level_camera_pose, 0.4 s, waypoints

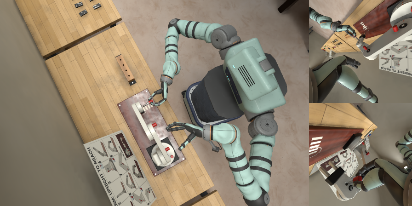R -13 1099 169, -87 -1 -50, 50 -1 -87, 9, tips 13 28 105, 18 51 105, 3 48 104. L 82 880 -14, -88 0 -47, 40 -53 -74, 81, tips 13 11 103, 18 -89 104, 3 -90 105. Base. Camera 2055, 0 99 14, 100 0 0
R497775292413499450550499413009t500500500i500500500m500500500 L521720247412500453540447426081t500500500i500500500m500500500 B500500500

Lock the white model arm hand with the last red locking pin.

R496775291413499451549499413000t501503499i500498499m500501501 Li500501500
